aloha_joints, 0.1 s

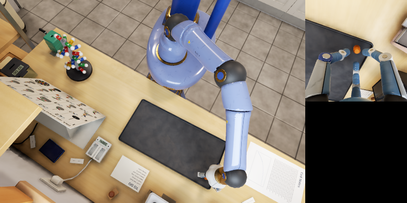R joints -44 66 -26 60 27 60 40, 579 317 54, 0 0 -100, 92 -38 0, 36, tips 0 -26 147, 22 13 147, -22 13 147. Torso joints 549. Base. Camera 677 28 961, -38 -5 -92, -28 96 6
[-0.764, 1.146, -0.454, 1.039, 0.480, 1.054, 0.705, 0.25, 0.000, -0.026, 0.147, 0.022, 0.013, 0.147, -0.022, 0.013, 0.147, 0.549, 0.000, 0.000, 0.000]

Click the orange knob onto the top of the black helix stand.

[-0.762, 1.159, -0.457, 1.022, 0.484, 1.059, 0.729, 0.25, 0.000, -0.026, 0.147, 0.022, 0.013, 0.146, -0.022, 0.012, 0.147, 0.549, 0.000, 0.000, 0.000]
